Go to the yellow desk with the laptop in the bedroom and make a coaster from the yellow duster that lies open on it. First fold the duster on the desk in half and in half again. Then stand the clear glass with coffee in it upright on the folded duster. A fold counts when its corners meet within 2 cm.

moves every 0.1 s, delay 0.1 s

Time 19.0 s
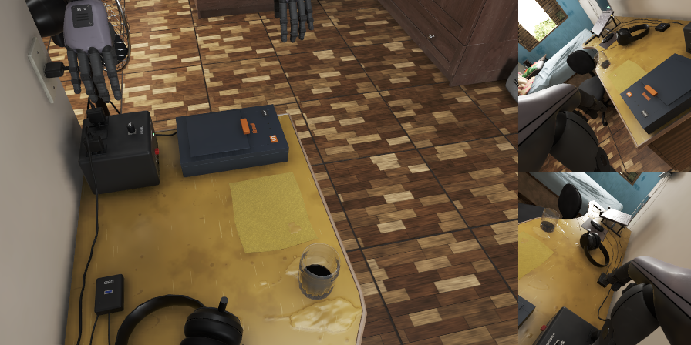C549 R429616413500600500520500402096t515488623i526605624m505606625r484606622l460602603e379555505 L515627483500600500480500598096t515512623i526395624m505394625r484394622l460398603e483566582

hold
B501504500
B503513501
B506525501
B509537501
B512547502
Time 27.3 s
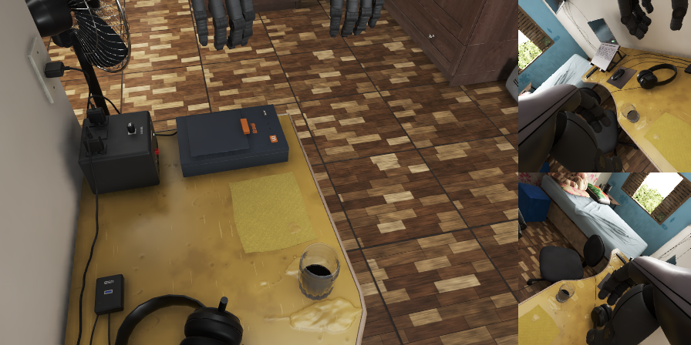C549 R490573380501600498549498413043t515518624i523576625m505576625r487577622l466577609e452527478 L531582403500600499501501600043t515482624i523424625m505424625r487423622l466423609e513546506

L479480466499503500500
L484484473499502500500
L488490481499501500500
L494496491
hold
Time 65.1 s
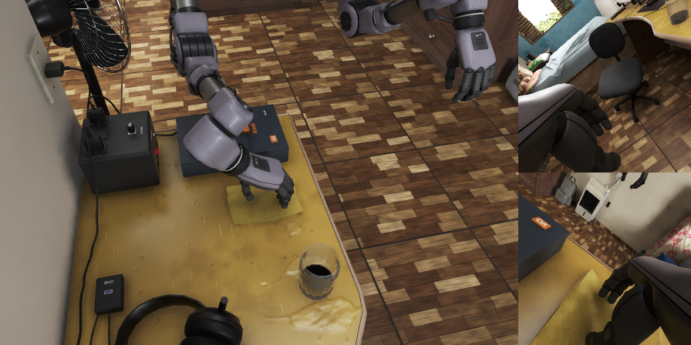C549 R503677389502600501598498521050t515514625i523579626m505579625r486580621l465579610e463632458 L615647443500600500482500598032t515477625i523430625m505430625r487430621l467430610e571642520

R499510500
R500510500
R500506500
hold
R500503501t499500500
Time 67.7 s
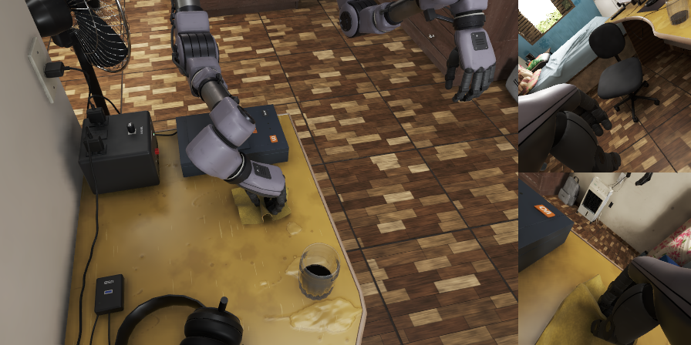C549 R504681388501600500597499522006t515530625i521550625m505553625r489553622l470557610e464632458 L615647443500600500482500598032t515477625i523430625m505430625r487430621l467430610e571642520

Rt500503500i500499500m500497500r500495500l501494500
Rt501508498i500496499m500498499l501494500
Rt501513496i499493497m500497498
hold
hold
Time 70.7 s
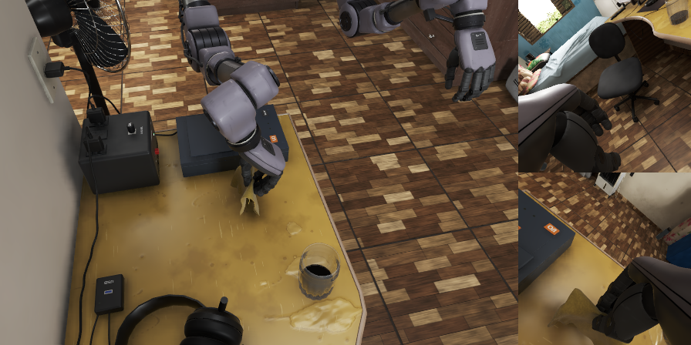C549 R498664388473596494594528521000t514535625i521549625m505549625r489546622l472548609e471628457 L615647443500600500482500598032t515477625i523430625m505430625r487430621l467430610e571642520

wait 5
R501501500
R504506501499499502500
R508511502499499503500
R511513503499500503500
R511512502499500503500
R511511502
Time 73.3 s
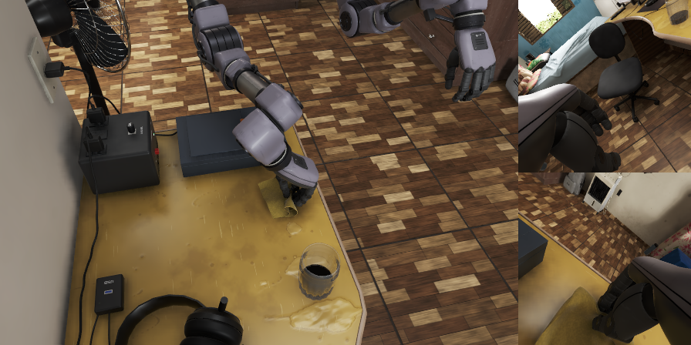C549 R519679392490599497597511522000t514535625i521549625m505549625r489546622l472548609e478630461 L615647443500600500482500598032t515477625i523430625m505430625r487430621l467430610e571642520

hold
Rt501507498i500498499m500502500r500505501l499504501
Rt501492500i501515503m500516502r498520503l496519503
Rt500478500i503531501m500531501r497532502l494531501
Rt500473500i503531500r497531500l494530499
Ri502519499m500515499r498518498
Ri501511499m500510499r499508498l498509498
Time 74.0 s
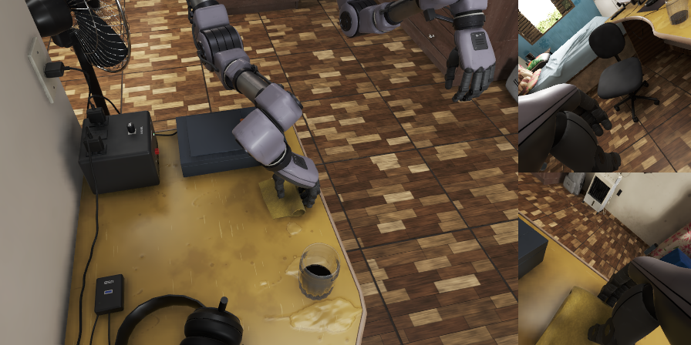C549 R519679392490599497597511522043t515517625i523575627m505576627r487576624l466576611e478630461 L615647443500600500482500598032t515477625i523430625m505430625r487430621l467430610e571642520

Rr500504498l499504499
Ri500503499
hold
Rr500501500
hold
hold
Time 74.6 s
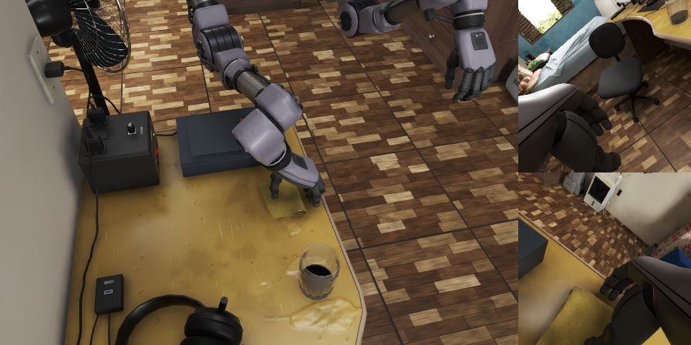C549 R519679392490599497597511522062t515508625i524585625m505585626r486586622l464586609e478630461 L615647443500600500482500598032t515477625i523430625m505430625r487430621l467430610e571642520

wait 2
R502495500
R504487501
R506480501
R507478500500501500500
R505478498500505499500
R502479496500511497500
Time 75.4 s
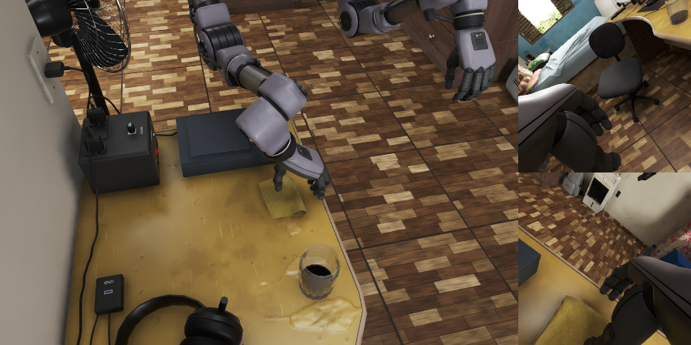C549 R521672393490599497597511522062t515508625i524585625m505585626r486586622l464586609e479629461 L615647443500600500482500598032t515477625i523430625m505430625r487430621l467430610e571642520

R498482494501514496500
R497483492501516496500
R498483492500517496500
R499483492500517496500
R498485492500516497500
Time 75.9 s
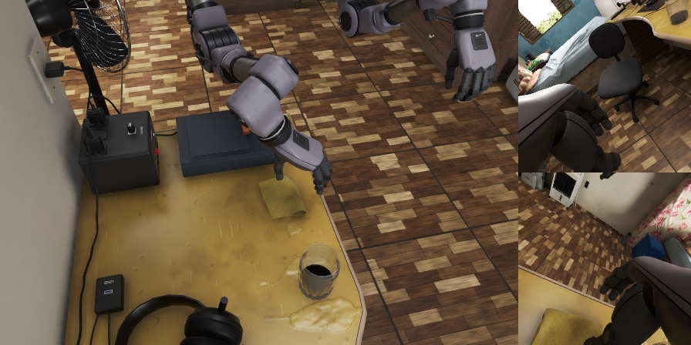C549 R521661389496600500600504495062t515508625i524585625m505586626r486586622l464586609e476631462 L615647443500600500482500598032t515477625i523430625m505430625r487430621l467430610e571642520

R498487490499517498500
R498489489499517498500
R498491488499517498500
R497494488500517499500
R498494487500517499500
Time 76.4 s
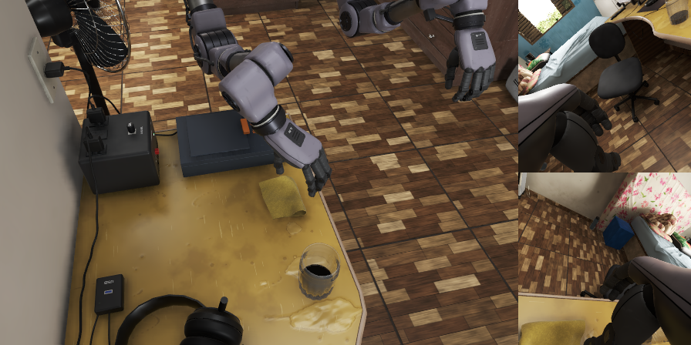C549 R520654384500600499593499464062t515508625i524585625m505586626r486586622l464586609e475633462 L615647443500600500482500598032t515477625i523430625m505430625r487430621l467430610e571642520

R498493487499517499500
R498493487499517499500
R498495488499516500500
R498495489499515500500
R499496491499512499500
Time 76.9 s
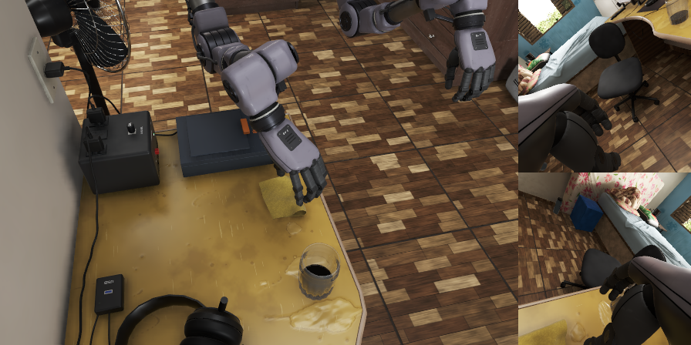C549 R519651377502600499577498436062t515508625i524585625m505586626r486586622l464586609e477632463 L615647443500600500482500598032t515477625i523430625m505430625r487430621l467430610e571642520

R499497494499509500500
R499498496499506500500
hold
hold
hold
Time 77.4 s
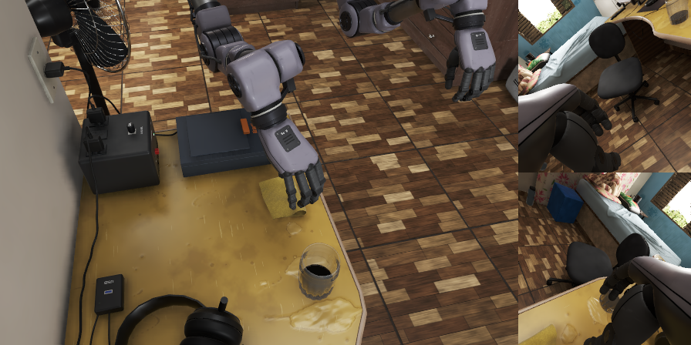C549 R519649373502600497566496425062t515508625i524585625m505586626r486586622l464586609e479632463 L615647443500600500482500598032t515477625i523430625m505430625r487430621l467430610e571642520

R498500500
R495500500 B500501502
R492500499501501500500 B500501505
R489501499501502500500 B501502508
R485500498500502500500 B501503510
R481500497500502500500 B501504512
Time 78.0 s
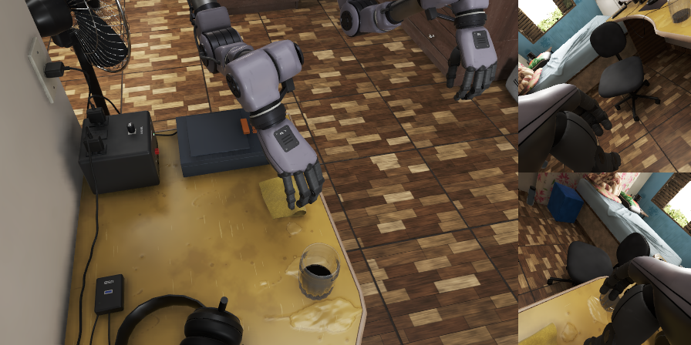C549 R518650374502600498566497425062t515508625i524585625m505586626r486586622l464586609e478632463 L617647445500600500480500598032t515477625i523430625m505430625r487430621l467430610e572642521

R479500497500503500500 B501504513
R475500497500503500500 B501504515
R472500497500503500500 B501505517
R469501497500504500500 B502505519
R469500497500504500500 B502506520
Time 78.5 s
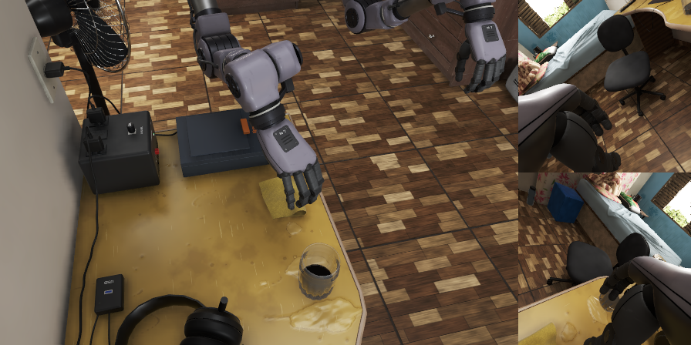C549 R518649373502600497566497425062t515508625i524585625m505586626r486586622l464586609e477636461 L626647452500600500475500597032t515477625i523430625m505430625r487430621l467430610e577642526

R466500496500504500500 B502506522
R465500496500504500500 B502506522
R463501497500505500500 B503506523
R463500497500505500500 B503507523
R463500497500505500500 B503507523
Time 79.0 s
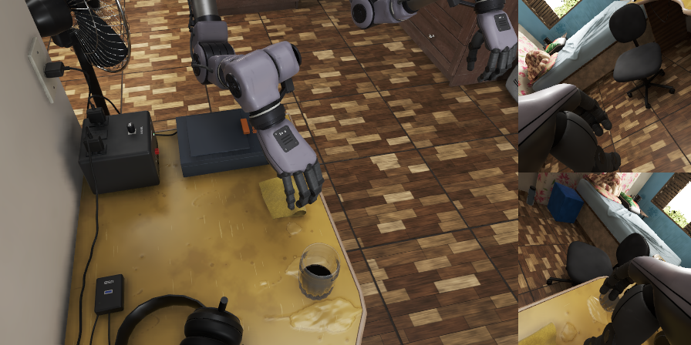C549 R518650373502600497566496425062t515508625i524585625m505586626r486586622l464586609e473639458 L637647464500600500467500594032t515477625i523430625m505430625r487430621l467430610e582642534

R463500497500505500500 B503506523
R463500497501504500500 B503506523
R463499496501504500500 B503506523
R465500497500504500500 B503506522
R467500498500504500500 B503506521
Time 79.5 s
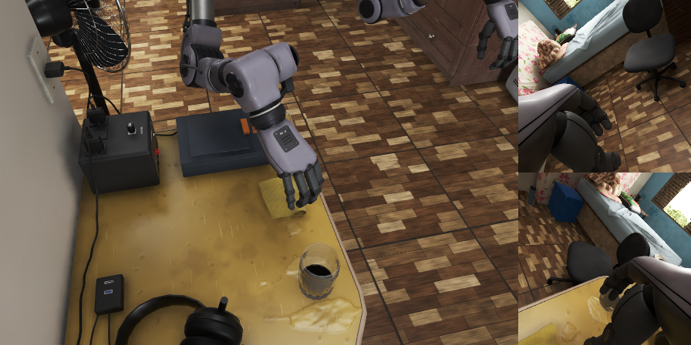C549 R518649373502600498567497425062t515508625i524585625m505586626r486586622l464586609e466639455 L649647477500600500459500591032t515477625i523430625m505430625r487430621l467430610e588642542

R469500498500504500500 B502505519
R471500497500504500500 B502505518
R473500498500503500500 B502505517
R477500499500503500500 B502504515
R480500499500503500500 B502503513
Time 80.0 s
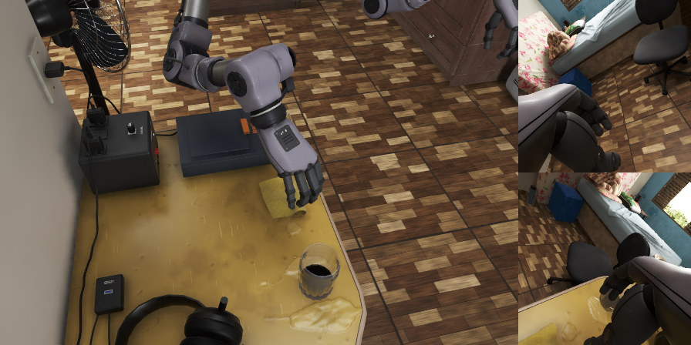C549 R518650374502600497567497426062t515508625i524585625m505586626r486586622l464586609e457636452 L658647489500600500452500588032t515477625i523430625m505430625r487430621l467430610e593642549

R483500498 B502503510
R487500498500501499500 B501502508
R491500499500501499500 B500502506
R494500500500501500500 B500501504
hold
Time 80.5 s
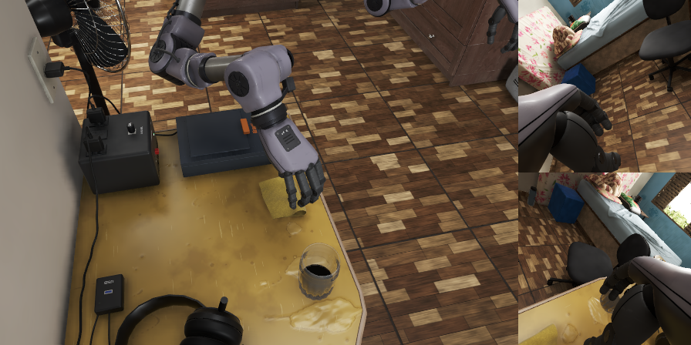C549 R519649374502600497567496426062t515508625i524585625m505586626r486586622l464586609e451631451 L662647495500600500449500586032t515477625i523430625m505430625r487430621l467430610e594642553

hold
R499499499
hold
hold
hold
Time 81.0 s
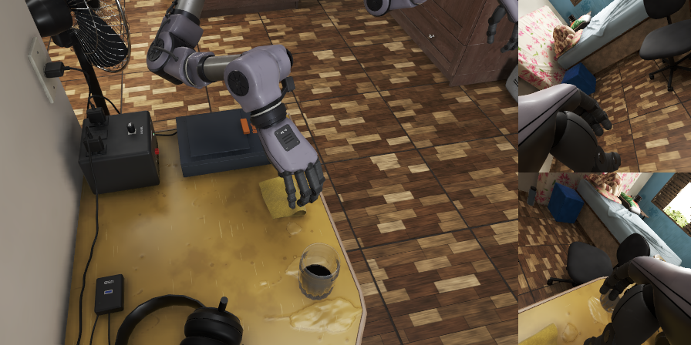C549 R518649374502600497567496426062t515508625i524585625m505586626r486586622l464586609e450630451 L662647496500600500449500586032t515477625i523430625m505430625r487430621l467430610e595642553

R501500498
R503500489500504500500t500496500i500504500m500504500r500504500l500501500
R506501478500507500500t500493500i501507500m500507500r499507500l499504499
R509501468501510500500t500490500i501510500m500510500r499510500l499506498
R511501462501512501500t500489500i501510500m500511500r499510500l498508497
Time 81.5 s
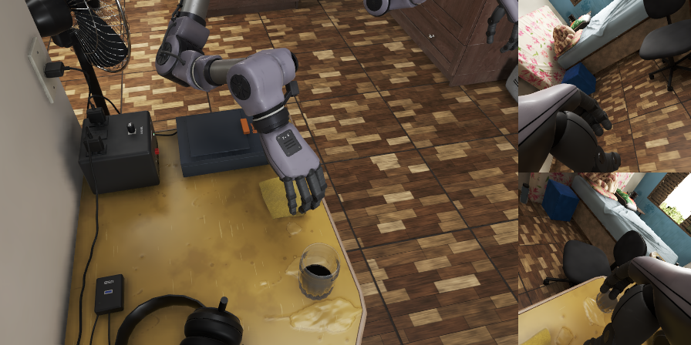C549 R519650369502600497563496422069t515505625i524589625m505589626r485589622l463587609e458632450 L662647496500600500449500586032t515477625i523430625m505430625r487430621l467430610e594642553

R512501460501512501500t500489499i501508500m500511499r499509500l498508497
R512502460500512501500t501490498i501509499m500511499r499507500l498508497
R511501461500513502500m500507500r499506500l499506497
R511501464500512502500i500505499r500505500l499505498
R509501471499509501500i500502500
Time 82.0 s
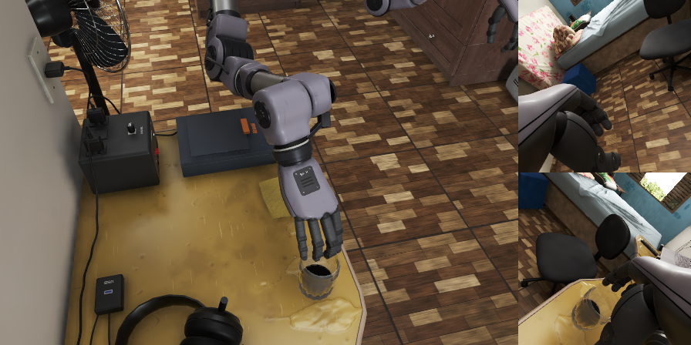C549 R525650348501600500543500410096t515489623i526604625m505606625r484603622l461600604e487625442 L662647496500600500449500586032t515477625i523430625m505430625r487430621l467430610e594642553

R506501479499507501500
R503500489
hold
hold
hold
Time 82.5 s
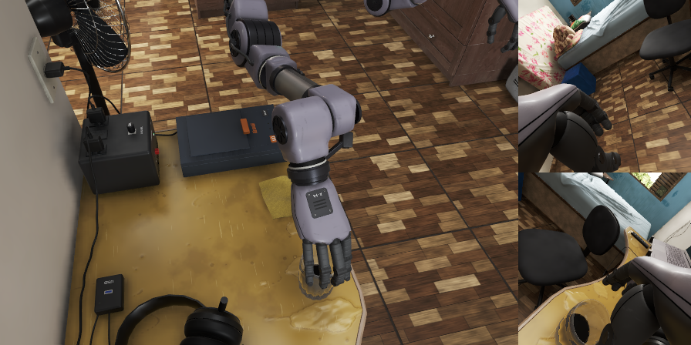C549 R528651339500600500534500406096t515488623i526604625m505606626r484606622l460602603e498614438 L662647495500600500449500586032t515477625i523430625m505430625r487430621l467430610e594642553

hold
hold
hold
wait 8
R500509501
R499517501
